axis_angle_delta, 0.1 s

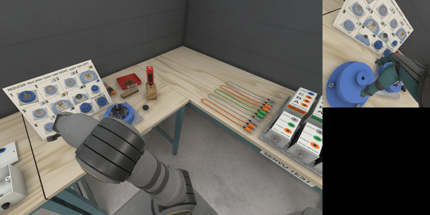R 518 113 122, 0 0 -100, 92 -39 0, 78, tips 13 -7 104, 20 83 106, 6 84 106. Base. Camera 0 105 670, 52 -47 -71, -67 -75 0

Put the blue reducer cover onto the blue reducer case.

position: -0.1 0.0 -0.8; gripper: 5.8; thumb: 0.0 1.3 0.0; index: 0.0 -0.7 -0.1; middle: 0.0 -0.7 0.0
base: 0.0 0.0 0.0
